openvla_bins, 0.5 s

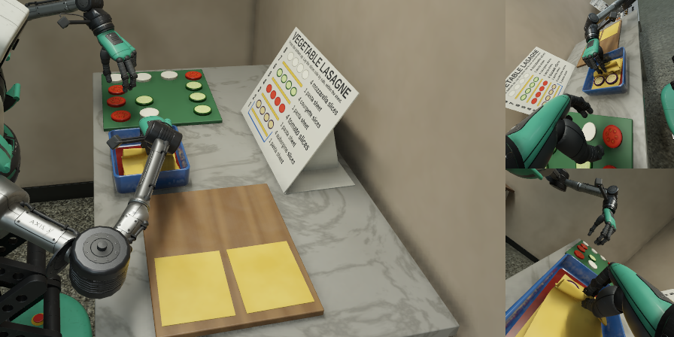R -263 -51 1301, -17 52 84, -25 -84 47, 0, tips 14 36 125, 25 45 124, 6 49 126, -10 43 56, -22 42 50. L -374 -239 1429, -5 82 57, -79 -38 48, 61, tips 15 -8 124, 24 -85 125, 6 -85 125, -10 -40 66, -21 -40 59. Base. Camera 771, 6 -82 -57

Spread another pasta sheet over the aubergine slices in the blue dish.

126 132 132 131 130 135 0 128 128 128 128 128 128 128 128 128 128 128 128 128 128 128 128 128 128 128 128 128 164 128 128 128 128 128 128 128 128 128 128 128 128 128 128 128 128 128 128
